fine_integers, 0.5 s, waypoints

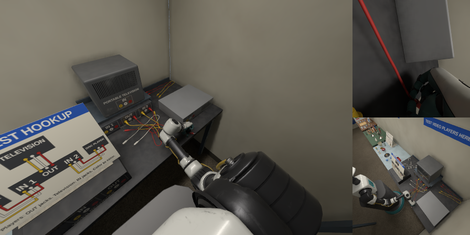R 377 -429 0, -46 -30 -84, 55 -83 0, 0, tips 17 39 105, 20 52 106, 7 45 63, -10 42 57, -22 41 51. Base. Head -38 45. Camera 67 -53 670, 53 -43 -73, -62 -79 1
37651,-42863,44,27449,8267,-8140,0,1668,3863,10476,2029,5206,10587,677,4467,6275,-974,4163,5676,-2177,4146,5145,0,0,0,-6668,7897

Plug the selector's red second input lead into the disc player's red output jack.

37203,-43384,-13,27252,8544,-8171,51,1881,4878,9936,2097,4292,10089,677,4468,6312,-1026,4211,5628,-2145,4149,5132,11,4,-3,-6662,7898
